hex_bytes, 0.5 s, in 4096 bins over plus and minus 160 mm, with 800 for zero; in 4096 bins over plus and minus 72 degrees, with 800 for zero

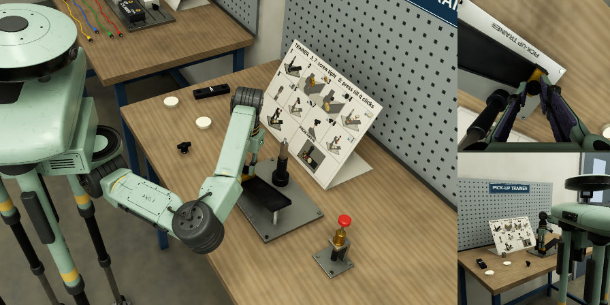R 56 957 943, 0 100 0, -88 0 47, 23. Base. Camera 1037, 0 69 73, 100 -1 0

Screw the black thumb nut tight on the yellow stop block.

8007FB801804801D8BE09800800800
